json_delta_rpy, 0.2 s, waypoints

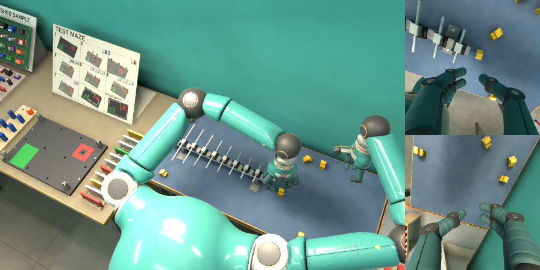R 481 -356 168, 0 0 -100, 93 38 0, 24, tips 0 -21 146, 12 20 147, -12 20 147. L 369 -162 114, 0 0 -100, 33 -94 0, 22, tips 0 20 146, 12 -19 147, -12 -19 147. Base. Camera -244 -263 1262, 49 30 -82, 45 -89 -5

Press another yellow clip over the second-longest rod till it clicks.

{"right": {"position": {"x": -0.1, "y": 0.1, "z": 0.0}, "thumb": {"thumb_x": 0.0, "thumb_y": 0.1, "thumb_z": -0.1}, "index": {"index_x": 0.0, "index_y": 0.1, "index_z": -0.1}, "middle": {"middle_x": 0.0, "middle_y": 0.1, "middle_z": -0.1}}, "left": {"position": {"x": -20.3, "y": -26.8, "z": -6.8}, "rotation": {"roll": -0.2, "pitch": 0.1, "yaw": 15.1}, "grip": 0.18, "thumb": {"thumb_x": 0.0, "thumb_y": 0.1, "thumb_z": -0.5}, "index": {"index_x": 0.0, "index_y": 0.1, "index_z": 0.0}, "middle": {"middle_x": 0.0, "middle_y": -0.3, "middle_z": 0.0}}, "base": {"forward": -0.2, "left": -0.2, "turn_left": 0.0}}
